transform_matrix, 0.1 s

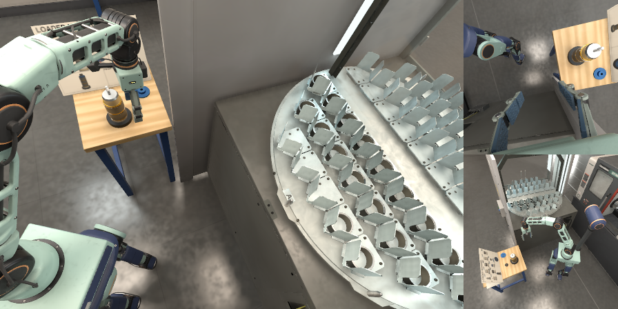R -55 -511 342, 8 6 -100, 61 -79 0, 87. Base. Camera -381 -42 1032, -3 -48 -88, -97 -18 14
matrix: 0.789 0.610 0.076 -0.055 0.606 -0.793 0.064 -0.511 0.099 -0.005 -0.995 0.342; gripper: 0.087
base: 0.000 0.000 0.000

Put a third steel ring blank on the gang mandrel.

matrix: 0.790 0.609 0.074 -0.055 0.605 -0.793 0.066 -0.512 0.099 -0.007 -0.995 0.342
base: -0.003 0.000 -0.002
